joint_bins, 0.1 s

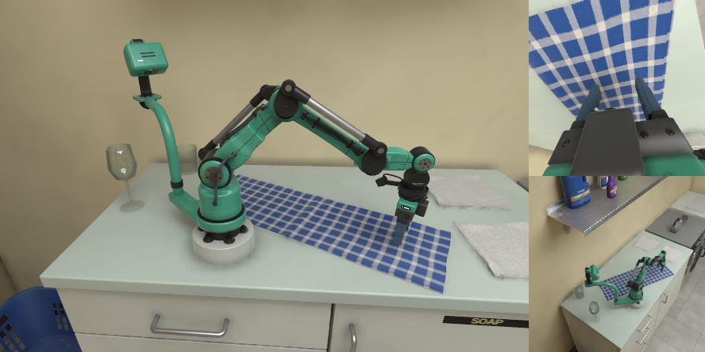R joints 45 46 123 1 92 29, 289 -283 54, -1 4 -100, -96 -27 0, 51. Camera -315 -536 484, 57 69 -44, 77 -64 -2

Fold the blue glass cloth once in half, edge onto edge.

127 112 137 130 131 129 163
